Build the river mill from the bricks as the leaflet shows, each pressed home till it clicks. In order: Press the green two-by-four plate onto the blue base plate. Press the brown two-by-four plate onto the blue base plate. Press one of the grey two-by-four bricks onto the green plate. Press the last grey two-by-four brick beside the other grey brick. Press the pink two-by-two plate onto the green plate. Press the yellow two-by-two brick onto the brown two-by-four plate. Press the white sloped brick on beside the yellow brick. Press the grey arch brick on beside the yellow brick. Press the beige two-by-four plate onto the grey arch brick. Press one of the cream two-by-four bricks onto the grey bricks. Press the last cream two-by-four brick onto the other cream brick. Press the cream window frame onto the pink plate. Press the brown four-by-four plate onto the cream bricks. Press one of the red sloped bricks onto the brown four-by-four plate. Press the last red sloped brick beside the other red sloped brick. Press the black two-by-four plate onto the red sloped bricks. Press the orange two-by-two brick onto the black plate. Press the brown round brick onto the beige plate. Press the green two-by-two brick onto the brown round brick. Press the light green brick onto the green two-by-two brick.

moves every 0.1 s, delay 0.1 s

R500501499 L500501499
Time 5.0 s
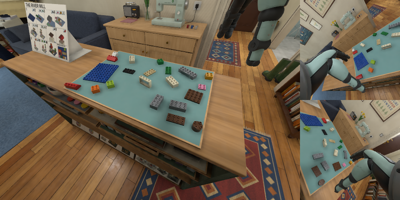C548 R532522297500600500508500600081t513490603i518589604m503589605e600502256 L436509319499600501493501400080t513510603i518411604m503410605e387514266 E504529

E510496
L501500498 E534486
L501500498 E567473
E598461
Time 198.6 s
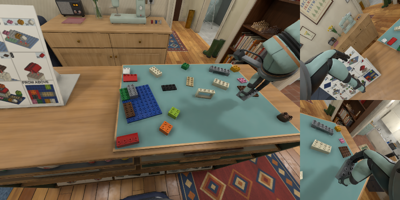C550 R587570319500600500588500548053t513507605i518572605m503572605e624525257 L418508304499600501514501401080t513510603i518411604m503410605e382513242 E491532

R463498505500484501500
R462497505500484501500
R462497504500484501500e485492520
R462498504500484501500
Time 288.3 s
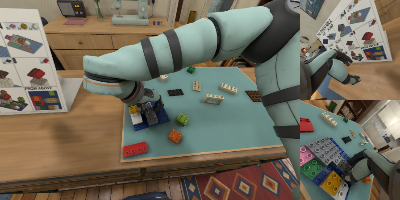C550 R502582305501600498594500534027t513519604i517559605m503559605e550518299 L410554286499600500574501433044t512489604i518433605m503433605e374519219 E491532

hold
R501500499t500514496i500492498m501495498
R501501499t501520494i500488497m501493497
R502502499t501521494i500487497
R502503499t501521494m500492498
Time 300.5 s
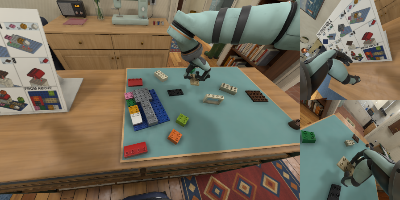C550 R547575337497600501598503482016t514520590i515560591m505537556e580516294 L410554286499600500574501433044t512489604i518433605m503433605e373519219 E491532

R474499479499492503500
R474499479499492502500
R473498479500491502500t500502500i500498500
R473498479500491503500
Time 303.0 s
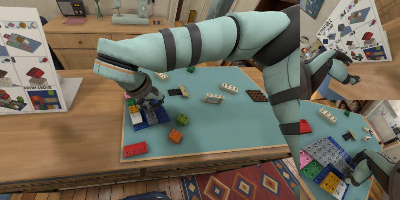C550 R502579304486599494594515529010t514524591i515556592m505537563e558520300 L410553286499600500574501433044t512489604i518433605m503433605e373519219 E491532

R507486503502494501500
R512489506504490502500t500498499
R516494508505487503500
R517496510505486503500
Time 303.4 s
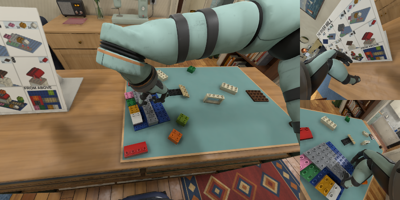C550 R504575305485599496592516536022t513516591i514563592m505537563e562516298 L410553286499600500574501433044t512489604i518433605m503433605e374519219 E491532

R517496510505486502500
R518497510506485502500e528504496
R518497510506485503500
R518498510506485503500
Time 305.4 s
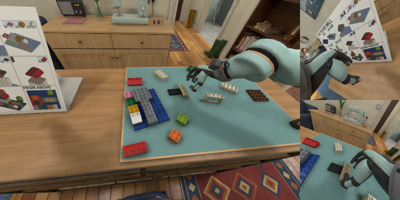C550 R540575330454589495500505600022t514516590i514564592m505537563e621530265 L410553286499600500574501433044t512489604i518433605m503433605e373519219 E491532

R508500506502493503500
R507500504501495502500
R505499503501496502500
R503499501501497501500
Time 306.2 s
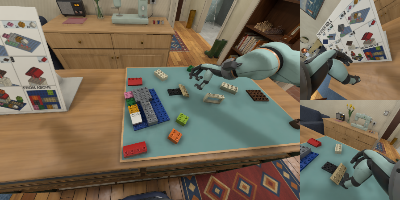C550 R545576334450586491485501599022t514516590i514564592m505537563e623531262 L410553286499600500574501433044t512489604i518433605m503433605e373519219 E491532

hold
hold
R499498499
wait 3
Rt500500501i500501501
Rt500496507i500506508m500501510
Rt500487513i501516513m499508527
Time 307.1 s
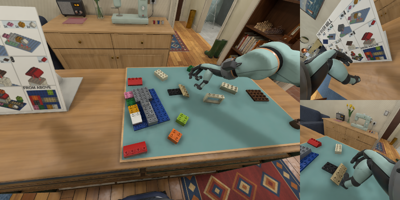C550 R545576334450586491485501599023t514515591i514564592m505537563e623531262 L410553286499600500574501433044t512489604i518433605m503433605e373519219 E491532

Rt502479512i502520511m498532540
Rt500479507i504516505m499550533
Rt500485501m499546517
Rt498493499i502505499m500524502
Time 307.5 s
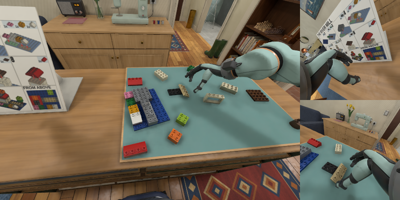C550 R545576334450586491485501599072t514494604i516586605m503571605e623531262 L410553286499600500574501433044t512489604i518433605m503433605e373519219 E491532

Rm500511499
hold
hold
Rm500501500
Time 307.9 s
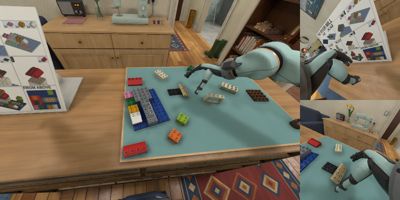C550 R545576334450586491485501599081t513490603i517589604m503590605e623531262 L410553286499600500574501433044t512489604i518433605m503433605e373519219 E491532

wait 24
R499500498t500503501i500496501m500499500
R497502498t500505501i500494501m500495500
R495505498
R494506498m500495500
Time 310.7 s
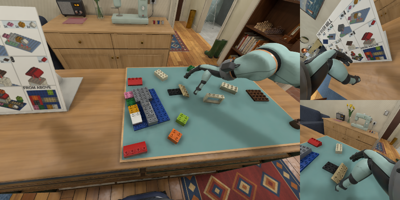C550 R544577333450586491485501599080t513493604i517585605m503587605e623531263 L410553286499600500574501433044t512489604i518433605m503433605e373519219 E491532

R495507498
R495508498
R495508497
R495508497
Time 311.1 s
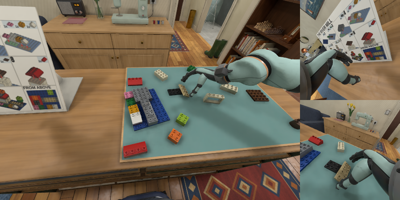C550 R542580333450586491485501599076t513495604i517583605m503584605e622532265 L410553286499600500574501433044t512489604i518433605m503433605e373519219 E491532

R496506498
R497504498
R498502498
R499500499
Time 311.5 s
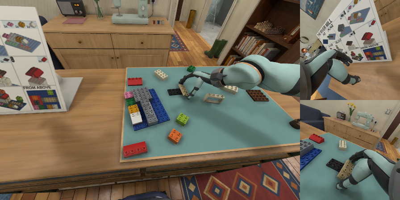C550 R540584332450586491485501599076t513495604i517583605m503584605e622533266 L410553286499600500574501433044t512489604i518433605m503433605e373519219 E491532

hold
hold
R499499499
R498500499
hold
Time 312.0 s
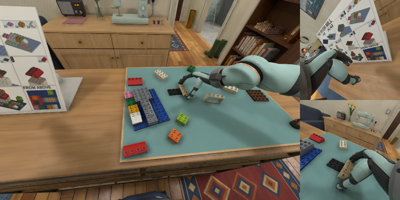C550 R539584333450586491485501599076t513495604i517583605m503584605e622533267 L410553286499600500574501433044t512489604i518433605m503433605e373519219 E491532

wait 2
Rt500507500i500493500m500495500
R500499499t500512500i500488500m500489500
Rt500509500i500492500m500492500
Rt500505500m500498500
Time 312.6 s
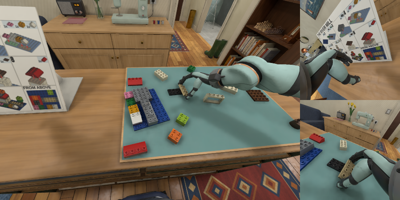C550 R539584332450586491485501599070t513498604i517580605m503581605e622534267 L410553286499600500574501433044t512489604i518433605m503433605e373519219 E491532

Rt500509501i500496501m500499500
hold
Rt501510500i500493500m500496499
Ri500492500m500496500
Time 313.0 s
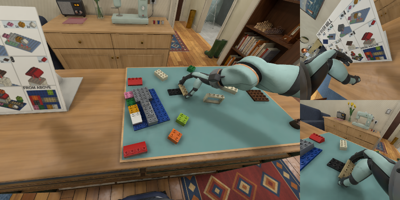C550 R539584332450586491485501599060t512504605i517576606m503577605e622534267 L410553286499600500574501433044t512489604i518433605m503433605e373519219 E491532

hold
hold
hold
R501494499
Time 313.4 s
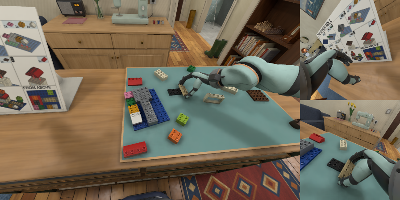C550 R539584332450586491485501599060t513503604i517575605m503576605e622534267 L410553286499600500574501433044t512489604i518433605m503433605e373519219 E491532

R501489499
R500483498
R497479496501499498500e498492500
R489476492501498496500
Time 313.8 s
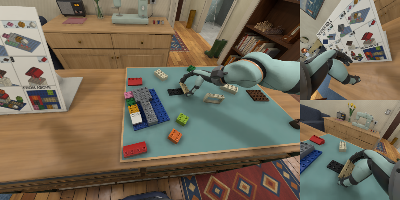C550 R539581332450586491485501599060t513503604i517575605m503576605e622532266 L410553286499600500574501433044t512489604i518433605m503433605e373519219 E491532

R481476487501498494500
R474485480502497491500
R468494475503496489500
R467498474503496489500
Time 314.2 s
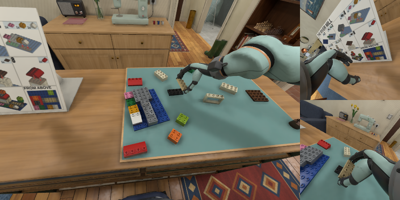C550 R532573327459591492481501598060t513503604i517575605m503576605e619529270 L410553286499600500574501433044t512489604i518433605m503433605e373519219 E491532

R468499475503496489500
R467499475503496488500
R467498475503496488500
R468498476502496489500
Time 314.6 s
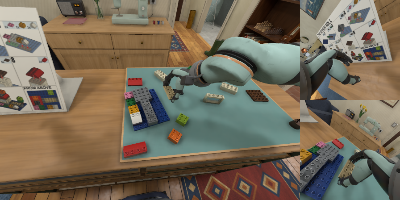C550 R518573316476597494476500597060t513503604i517575605m503576605e608526281 L410553286499600500574501433044t512489604i518433605m503433605e373519219 E491532

R470498478502497490500
R474499481502497491500
R478500484502497493500
R484503488501498495500
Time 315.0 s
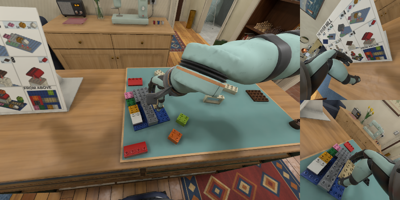C550 R506573307492600497471501596060t513503604i517575605m503576605e591520291 L410553286499600500574501433044t512489604i518433605m503433605e373519219 E491532

R490507492501499496500
R496509495
R500508497
R501504499
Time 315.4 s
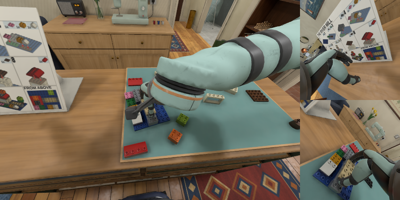C550 R501576304499600499470501595060t513503604i517575605m503576605e581518295 L410553286499600500574501433044t512489604i518433605m503433605e374519219 E491532

hold
R501499499
hold
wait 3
R502498499t499510500
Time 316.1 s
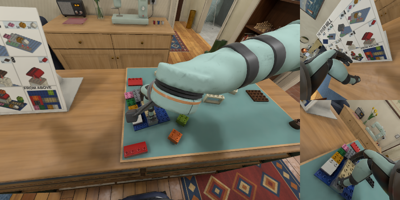C550 R500578304498600498469501595060t513503604i517575605m503576605e581519295 L410553286499600500574501433044t512489604i518433605m503433605e373519219 E491532

hold
hold
hold
R501500500501499499500
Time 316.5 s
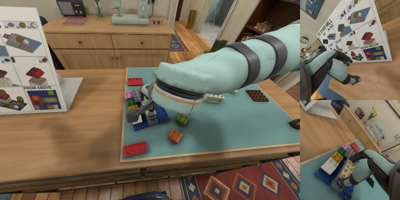C550 R501577304498600498469501595060t512504604i517575605m503576605e582519295 L410553286499600500574501433044t512489604i518433605m503433605e373519219 E491532

R502501500
R502502499501499499500
R502502499
R501501499t501510500
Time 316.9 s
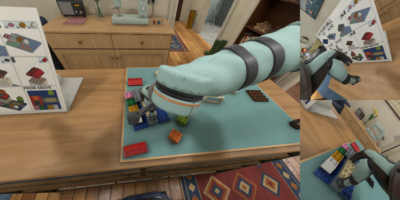C550 R501579304500600500468500595060t512504604i517575605m503576605e581519295 L410553286499600500574501433044t512489604i518433605m503433605e373519219 E491532

hold
hold
R501499499
R501498499
hold
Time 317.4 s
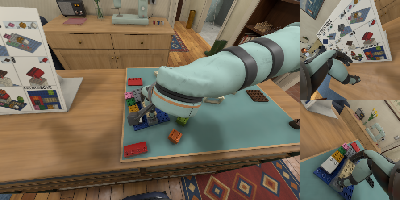C550 R501579304500600500468500595060t512503604i517575605m503576605e581519295 L410553286499600500574501433044t512489604i518433605m503433605e373519219 E491532

hold
Rt501505500i500497500m500498500
Rt500501500i500500501m500500499
Rt500499500i500501500m500501500
Rt500498500i500502500m500502500
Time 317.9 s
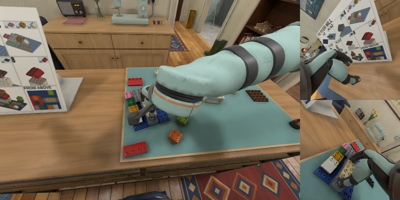C550 R501579304500600500468500595061t513503604i517576605m503576605e581519295 L410553286499600500574501433044t512489604i518433605m503433605e373519219 E491532

Rt500498500m500503500
Rt500497500i500503500m500503500
Rt500496500i500503500m500503500
Ri500503500
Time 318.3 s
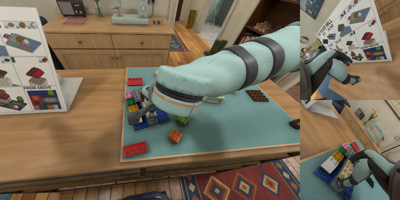C550 R501579304500600500468500595065t512501604i518578605m503579605e581519295 L410553286499600500574501433044t512489604i518433605m503433605e373519219 E491532

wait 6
R501498499
R502497499
R501496499
R501496499
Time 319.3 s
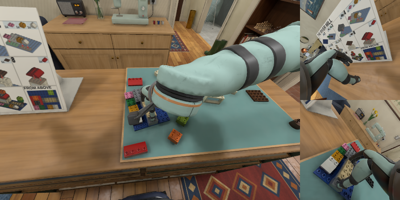C550 R501578304500600500468500595071t512497604i518581605m503581605e582519295 L410553286499600500574501433044t512489604i518433605m503433605e373519219 E491532

R501495499
R501495499
R501494499
R501494499
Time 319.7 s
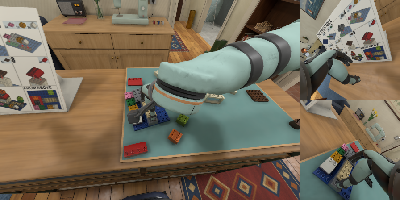C550 R501577304500600500468500595071t512497604i518581605m503581605e582518295 L410553286499600500574501433044t512489604i518433605m503433605e373519219 E491532

hold
hold
hold
R501498499501503500500t500507500i500495500m500494500
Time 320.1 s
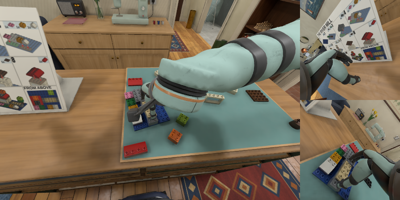C550 R501576304500600500468500595071t512497604i518581605m503581605e582518294 L410553286499600500574501433044t512489604i518433605m503433605e373519219 E491532

R500498499501506500500t500512500i500489500m500489500
R500499499501507501500t500513500i500489500m500488500
R501500499501507501500t500512500i500489500m500488500
R501499499501505500500t500504500i500499500m500499500
